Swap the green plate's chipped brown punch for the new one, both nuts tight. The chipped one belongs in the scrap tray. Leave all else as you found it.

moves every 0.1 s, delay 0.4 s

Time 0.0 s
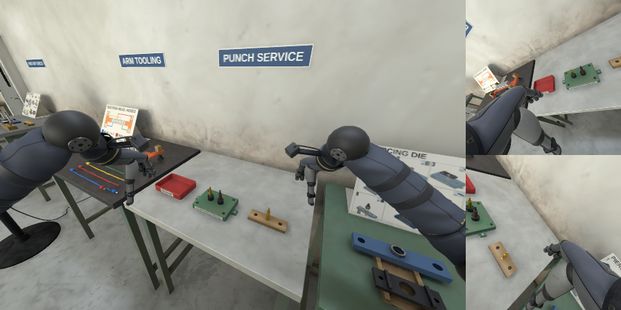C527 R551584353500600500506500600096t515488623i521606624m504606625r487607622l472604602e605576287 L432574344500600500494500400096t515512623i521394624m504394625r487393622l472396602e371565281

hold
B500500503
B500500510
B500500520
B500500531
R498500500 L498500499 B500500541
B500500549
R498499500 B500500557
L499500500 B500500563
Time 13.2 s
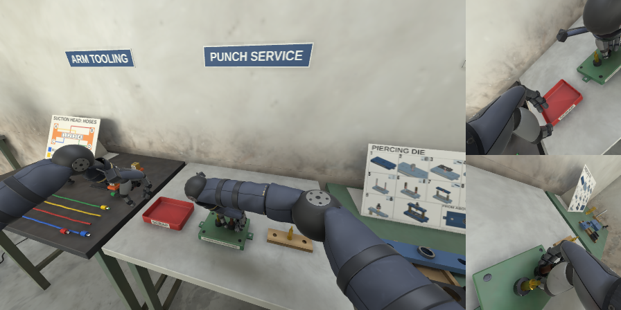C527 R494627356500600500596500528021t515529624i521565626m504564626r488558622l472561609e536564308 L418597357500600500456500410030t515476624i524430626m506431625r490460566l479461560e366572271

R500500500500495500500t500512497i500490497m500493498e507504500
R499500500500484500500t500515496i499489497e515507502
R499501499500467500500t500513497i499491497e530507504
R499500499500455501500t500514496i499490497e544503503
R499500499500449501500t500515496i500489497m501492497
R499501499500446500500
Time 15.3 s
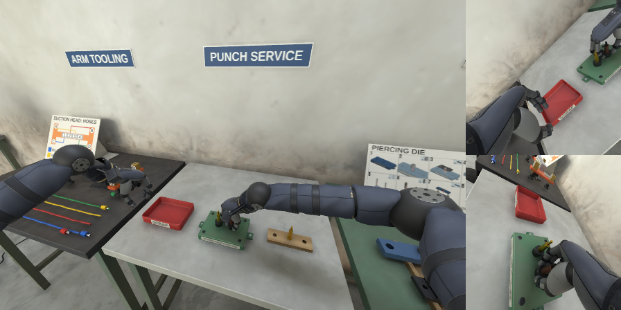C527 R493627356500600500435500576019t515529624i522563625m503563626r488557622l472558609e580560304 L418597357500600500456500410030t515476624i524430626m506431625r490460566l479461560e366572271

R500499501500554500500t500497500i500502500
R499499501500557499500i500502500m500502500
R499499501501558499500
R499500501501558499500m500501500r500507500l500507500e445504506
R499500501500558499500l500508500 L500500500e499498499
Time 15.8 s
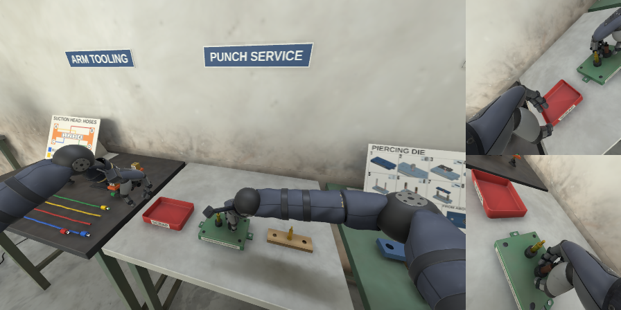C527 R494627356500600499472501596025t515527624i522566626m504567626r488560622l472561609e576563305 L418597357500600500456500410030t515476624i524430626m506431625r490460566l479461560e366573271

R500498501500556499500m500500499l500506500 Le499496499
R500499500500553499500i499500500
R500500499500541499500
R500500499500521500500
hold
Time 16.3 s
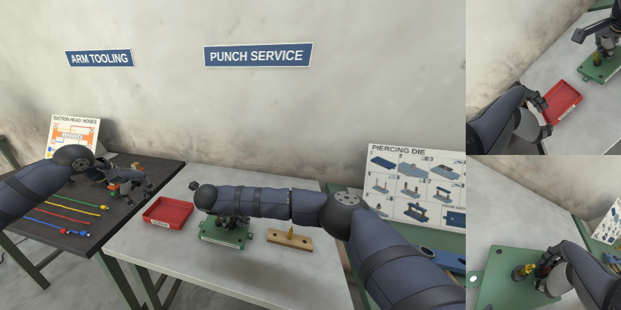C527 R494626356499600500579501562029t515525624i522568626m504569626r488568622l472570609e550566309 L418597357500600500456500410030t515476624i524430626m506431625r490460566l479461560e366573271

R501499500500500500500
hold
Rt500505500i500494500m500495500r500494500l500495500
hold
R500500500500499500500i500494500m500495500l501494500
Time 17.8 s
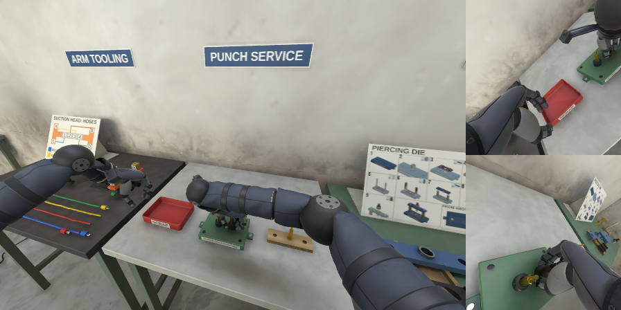C527 R494627356500600500586500551020t515530624i522564626m504565626r488558622l472560609e541568308 L418597357500600500456500410030t515476624i524430626m506431625r490460566l479461560e366573271

R501500499500443501500
R501500499499446501500i499491498
R501500499499451501500
R501500500500461501500e518496494 Le500500501
R501500500501479501500
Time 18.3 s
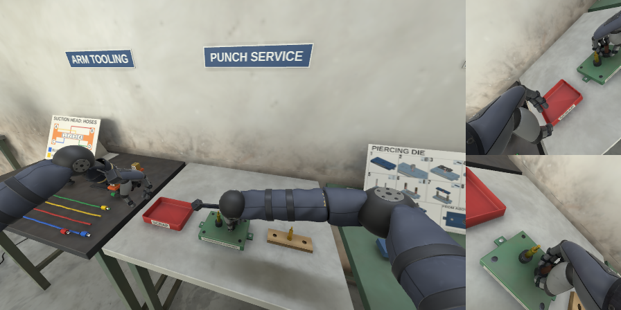C527 R493627356500600500507500600019t516529624i522563625m504563625r488557622l472560609e568562307 L418598357500600500456500410030t515476624i524430626m506431625r490460566l479461560e366573271

hold
hold
hold
R500500501499502500500t499508498i500494498m500497499
R500500501499506500500t500501500i500499500m500499500
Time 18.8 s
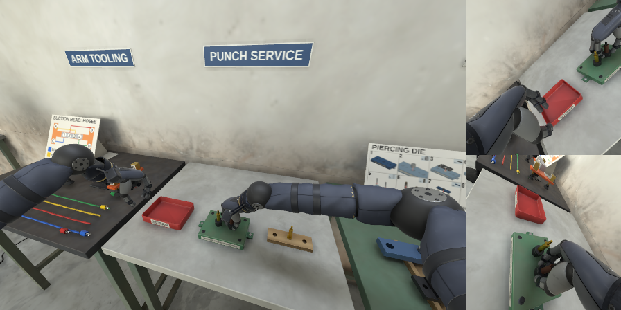C527 R494626355500600501435499576019t516530624i521564626m503564625r488557622l472560609e581559304 L418597357500600500456500410030t515476624i524430626m506431625r490460566l479461560e366572271

R500501500500522500500t500499500i500501500m500501500r500501500l500501500e494510502 Le500499500
R500501500500540499500t500498500i500503500m500503500r500503500l500503500
R500500501500551500500t500497500i500504500m500504500r500505500l500505500
R499499502500556500500
R500499501500558499500t500499500i500503500r500503500l500503500
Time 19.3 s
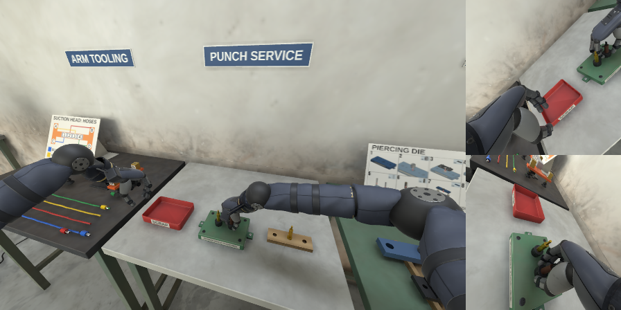C527 R494626356500600500442500581021t516529624i522564626m503564625r488557622l472560609e580559304 L418597357500600500456500410030t515476624i524430626m506431625r490460566l479461560e366572271

R499500501500558499500t500499500r500507500l500507500
R499500501500558499500i499500499
R500500500500557499500
R500499500500555499500
R500500499500549499500m501500500
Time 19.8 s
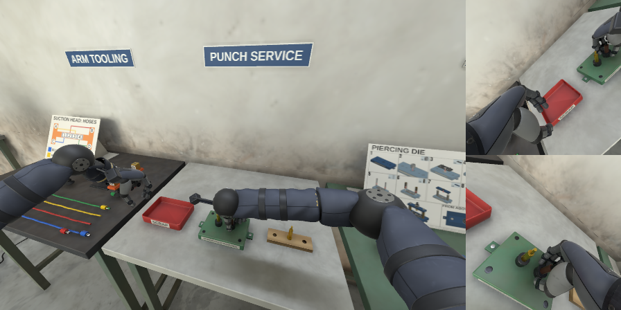C527 R494626356499600499525501597028t516526624i522569626m503569626r488562622l472565609e564564308 L418597357500600500456500410030t515476624i524430626m506431625r490460566l479461560e366572271

R500500499500531499500
hold
hold
R501500499500500500500
hold
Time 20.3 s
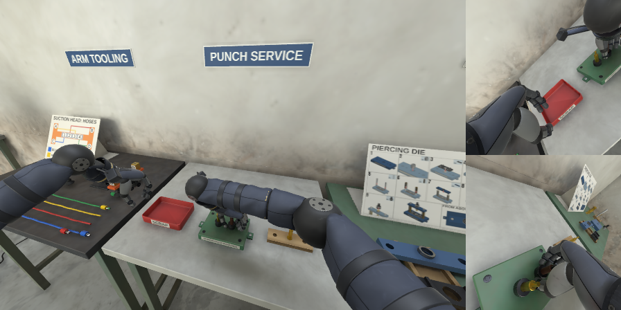C527 R494626357499600500596501528028t515525624i521568625m503569626r488569622l472571609e537569308 L418597357500600500456500410030t515476624i524430626m506431625r490460566l479461560e366572271

R500500500t500503500i500497500m500496500r500496500l501496500
Rt500505500i500495500m500494500r500494500l501494500
hold
R501499500500499500500t499504500i500495500m500494500r500494500l500495500
R500499500500498500500t500503499i500498499m500499499l500495500
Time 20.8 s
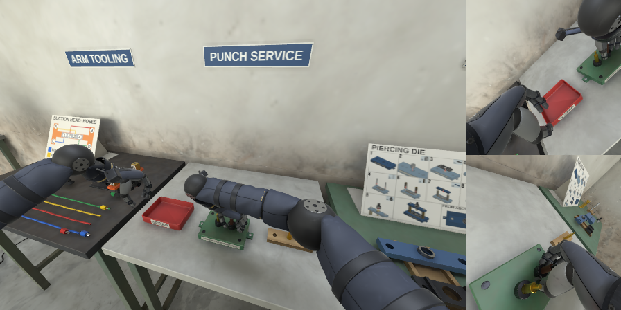C527 R494626356500600500598500518029t515525624i521568625m504569626r488569622l472571609e534569307 L418597357500600500456500410030t515476624i524430626m506431625r490460566l479461560e366572271

R500500500500496500500t500509498i500496499m500498499
R500500500500492500500t501515496i500494498m500497498
R500499500500477500500
R500499500500460500500t501515496i500492498m500495498r500498500l500499500
R500500500500449500500m500494498
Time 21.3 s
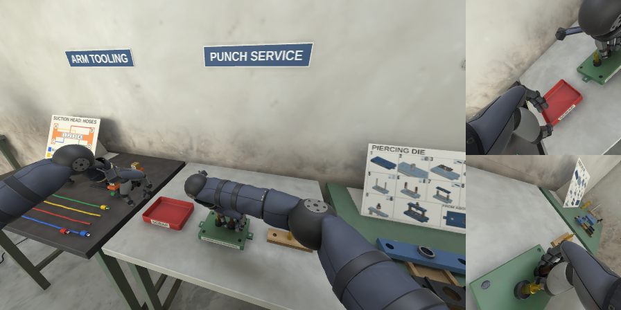C527 R494626356500600500598500520022t515528625i521565625m504564626r488560622l473562610e535569307 L418597357500600500456500410030t515476624i524430626m506431625r490460566l479461560e366572271

R501500500500445500500
R501500500500443501500
R500500500499443501500e553494494
R500500499499443500500
R500500499500443500500 L500500500
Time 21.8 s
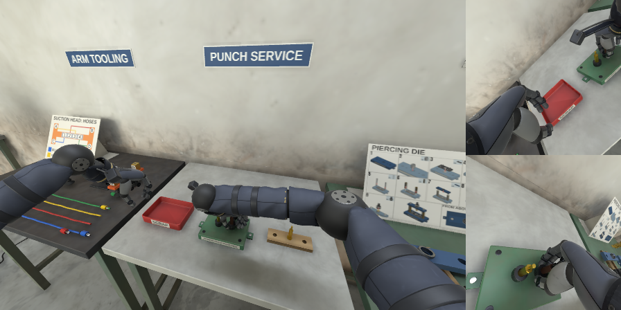C527 R493626356500600500566500575019t516530624i521564625m504563626r488558622l473560609e549565309 L418597357500600500456500410030t515476624i524430626m506431625r490460566l479461560e366572271

R500500499500447501500
R500500499500453501500
R500500500500470501500e512494496 Le500501500
R500500500500489502500
R499500500500498501500
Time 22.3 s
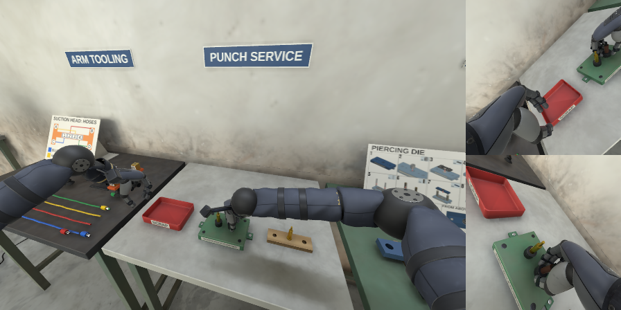C527 R493627356501600500466501594019t516530624i521564625m503563626r488558622l473560609e574561306 L418597357500600500456500410030t515476624i524430626m506431625r490460566l479461560e366572271

R499500500
Rt499512496i499493498m501496498
R499500500500501500500t500505498i500497499m500498499
R499500500500504500500t500499500i500501500m500501500
R500500500499518500500t500499500i500502500m500502500r500502500l500502500e496510502 Le500501500
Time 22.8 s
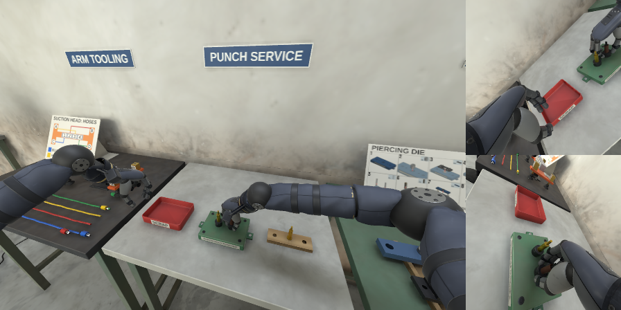C527 R494626356500600500435500576019t516530624i521564625m503563626r488558622l473560609e581560304 L418597357500600500456500410030t515476624i524430626m506431625r490460566l479461560e366572271

R500500500500535500500t501498500i500504500m500503500r500504500l500504500
R500500501500547500500t501497500i500504500m500504500r500505500l500505500
R499499501500554499500i500503500
R500500501500558499500t500498500i500501500r500506500l500506500 L500500500
R500500501501559499500t499499500r500507500l500506500
R500499501501558499500t499500500i500499500
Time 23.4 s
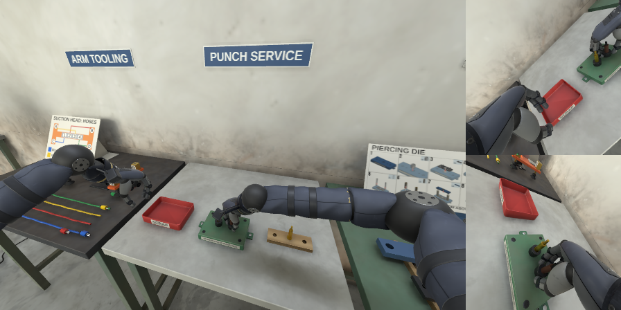C527 R494626356500600499458500591024t516528624i521567626m503566626r488559622l473562609e578562304 L418597357500600500456500410030t515476624i524430626m506431625r490460566l479461560e366572271

R501499501500558499500r500503500
R501500500500556499500m501500500
R500500500500553499500
R500500499499538499500
R500500499499516499500
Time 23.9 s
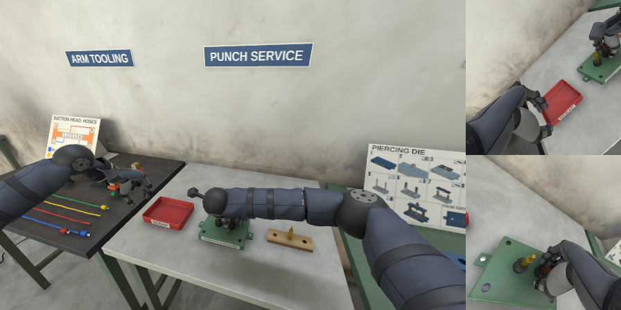C527 R494626356499600500558501581029t516525624i521569625m503569626r488568622l473570610e555565309 L418597357500600500456500410030t515476624i524430626m506431625r490460566l479461560e366572271

R501500499500503500500
hold
Ri500499500m500498500r500498500l500499500
Rt500505500i500495500m500494500r500494500l500495500 L499500500
R499499501
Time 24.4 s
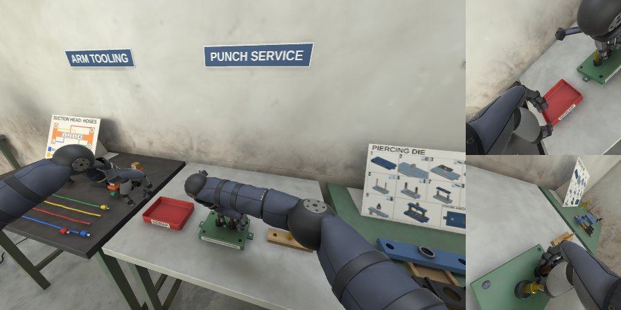C527 R494626356500600499598500518029t515525624i521568625m504569626r488569622l473571610e534569307 L418597357500600500456500410030t515476624i524430626m506431625r490460566l479461560e366572271

R500499501500499500500i500494500m500494500r500494500l500495500
Rt500501499i500498499m500498499r500494500l500494500
R500500500500497500500t500506498i500496498m500497498
R500500500500494500500t501513497i499495498m500497498
R500499500501482500500t501515496i499493498m500496498
